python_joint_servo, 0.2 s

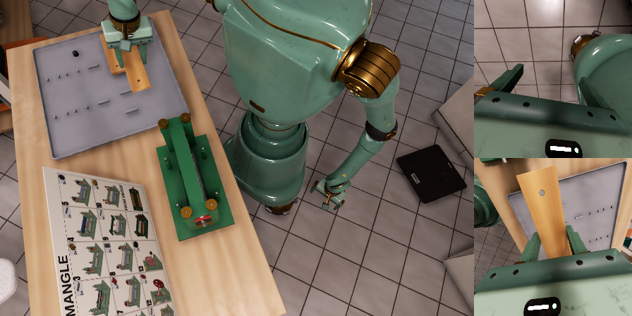R joints 142 68 -114 138 139 -112 41, 355 -287 1074, 15 -8 -99, 86 -48 17, 50. L joints -18 20 -17 56 28 -30 14, 75 344 423, 1 1 -100, 0 -100 -1, 110. Torso joints 300. Base. Camera 645 315 1765, -32 -26 -91, -64 77 1
right.servo_j([2.479, 1.195, -1.984, 2.405, 2.434, -1.948, 0.722])
right.gripper.move(0.050)
left.servo_j([-0.306, 0.353, -0.303, 0.981, 0.496, -0.522, 0.237])
left.gripper.move(0.110)
torso.move(0.300)
base.move(0.000, 0.000, 0.000)

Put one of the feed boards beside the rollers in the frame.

right.servo_j([2.549, 0.989, -1.921, 2.390, 2.568, -1.890, 0.857])
right.gripper.move(0.043)
left.servo_j([-0.306, 0.353, -0.303, 0.981, 0.496, -0.523, 0.237])
